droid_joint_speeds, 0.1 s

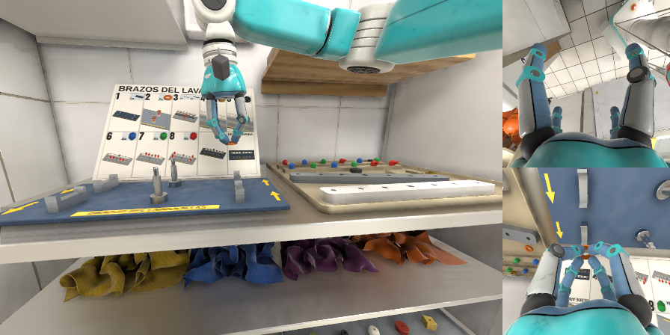R joints 96 57 -69 101 98 -102 48, 466 -213 113, 5 -14 -99, 95 31 1, 12, tips 0 -12 121, 13 0 122, 0 13 122, -15 0 122. L joints 78 100 -49 135 -62 95 -32, 296 340 127, 0 0 -100, 0 -100 0, 126, tips 0 73 123, 73 0 123, 0 -73 123, -73 0 123. Torso joints 357. Base. Head -34 12. Camera 155 -53 122, 81 -55 -20, -56 -83 0

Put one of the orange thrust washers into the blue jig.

[0.08, -0.67, -0.03, -0.88, -0.12, 0.10, -0.15, 1.00, 0.000, 0.000, 0.000, 0.000, 0.000, 0.000, 0.000, 0.000, 0.000, 0.000, 0.000, 0.000, 0.00, 0.01, 0.00, -0.01, 0.00, 0.00, -0.01, 0.00, 0.000, 0.000, 0.000, 0.000, 0.000, 0.000, 0.000, 0.000, 0.000, 0.000, 0.000, 0.000, -0.001, 0.000, 0.000, 0.00, 0.00, 0.00]
